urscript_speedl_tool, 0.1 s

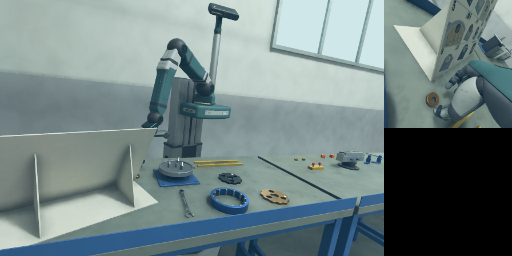R -214 353 851, -3 100 2, -53 0 -85, 26, tips 15 18 124, 15 76 125, 7 43 74. Base. Camera 404, 2 18 98, 100 -10 0

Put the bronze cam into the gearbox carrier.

speedl(in_tool([0.016, 0.004, 0.096, -0.02, -0.10, -0.12]), a=5)
rq_move(184)
set_thumb([0.000, 0.000, 0.000])
set_index([0.000, 0.000, 0.000])
set_middle([0.000, 0.000, 0.000])
set_base([0.000, 0.000, 0.00])
